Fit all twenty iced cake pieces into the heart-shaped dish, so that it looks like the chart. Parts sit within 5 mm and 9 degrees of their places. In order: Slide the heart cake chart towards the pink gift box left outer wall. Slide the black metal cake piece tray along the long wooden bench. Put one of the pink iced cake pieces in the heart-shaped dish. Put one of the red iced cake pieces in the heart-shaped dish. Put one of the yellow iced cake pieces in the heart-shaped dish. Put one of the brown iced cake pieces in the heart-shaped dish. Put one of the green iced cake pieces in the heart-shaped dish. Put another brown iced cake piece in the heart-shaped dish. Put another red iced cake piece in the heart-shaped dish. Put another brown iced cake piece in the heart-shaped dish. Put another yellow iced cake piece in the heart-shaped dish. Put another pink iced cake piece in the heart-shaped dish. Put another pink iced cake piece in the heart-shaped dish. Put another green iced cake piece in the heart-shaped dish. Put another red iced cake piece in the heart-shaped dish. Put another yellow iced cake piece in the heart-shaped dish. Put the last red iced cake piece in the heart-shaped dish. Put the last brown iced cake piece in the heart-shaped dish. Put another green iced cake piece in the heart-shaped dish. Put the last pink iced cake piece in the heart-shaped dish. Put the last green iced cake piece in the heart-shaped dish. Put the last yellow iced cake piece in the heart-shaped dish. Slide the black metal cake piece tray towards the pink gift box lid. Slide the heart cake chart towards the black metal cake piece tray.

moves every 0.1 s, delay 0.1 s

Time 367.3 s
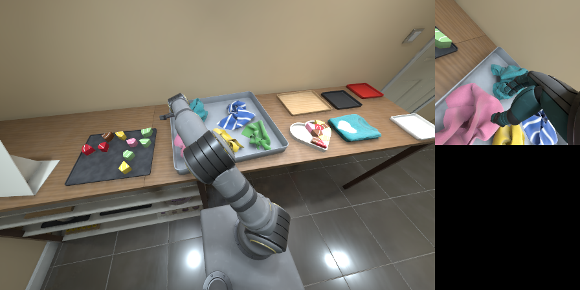C552 R456628383500600500488500599049t512509605i518570605m503570606e497563288 E490552

B506561500
B506558500
B506554500
B505550500
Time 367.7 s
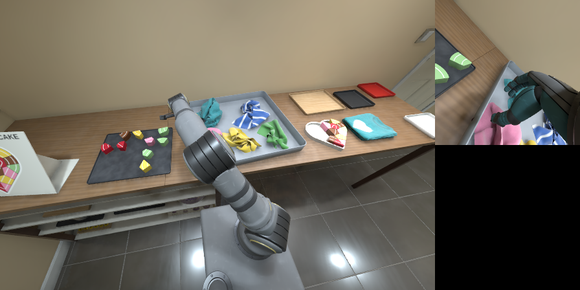C552 R456628383500600500488500599049t512509605i518570605m503570606e496563288 E490552

B505546500
B505542500
B504538500
B503534500
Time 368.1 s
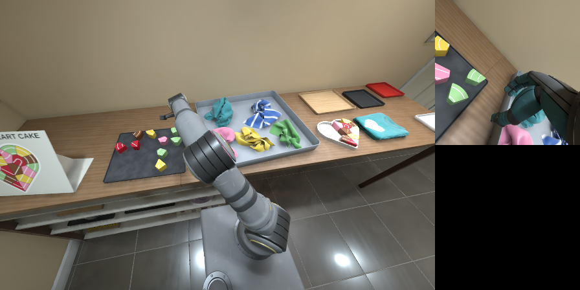C552 R456628383500600500488500599049t512509605i518570605m503570606e495563288 E490552

B503529500
B503524500
B502520500
B501515500
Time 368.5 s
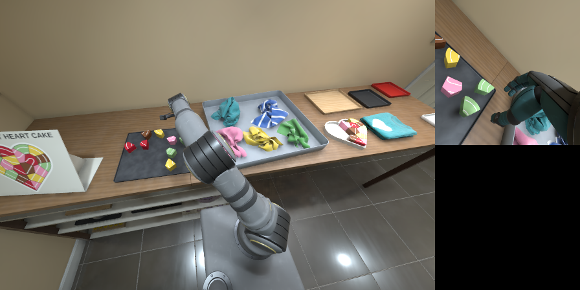C552 R456628383500600500488500599049t512509605i518570605m503570606e494563287 E490552

B501510500
hold
hold
hold
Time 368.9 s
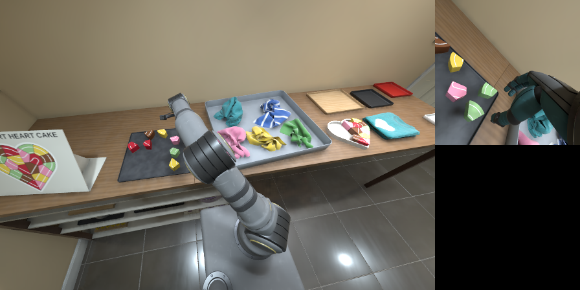C552 R456628383500600500488500599049t512509605i518570605m503570606e493563287 E490552

hold
hold
R500503500
R500509500
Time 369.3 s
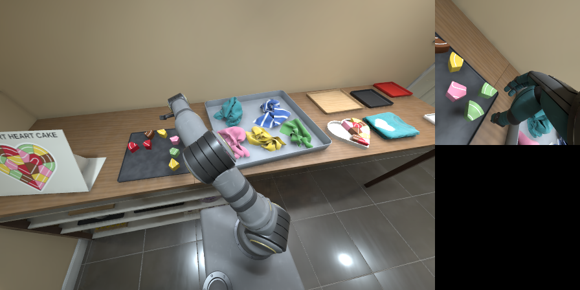C552 R456628383500600500488500599049t512509605i518570605m503570606e493563287 E490552

R499519500
R497529500
R497539500
R498545500
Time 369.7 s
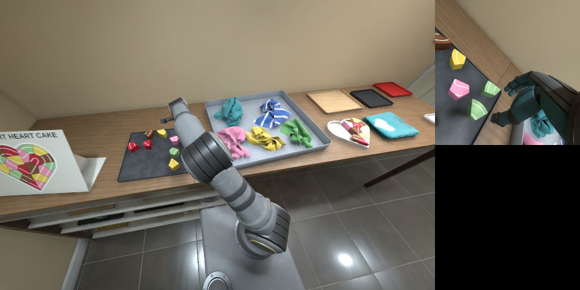C552 R455634383500600500488500599049t512509605i518570605m503570606e492565288 E490552

R499547500
R500544500
R500535500
R501524500
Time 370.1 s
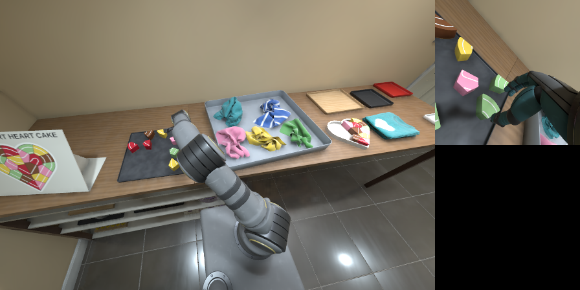C552 R454648383500600500488500599049t512509605i518570605m503570606e488569291 E490552

R501514500
hold
hold
hold
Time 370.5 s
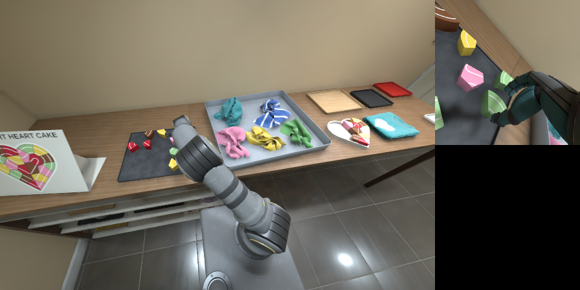C552 R454653382500600500488500599049t512509605i518570605m503570606e487571292 E490552

hold
R501500501
R501502501
R501505501
R501508501
R501511501
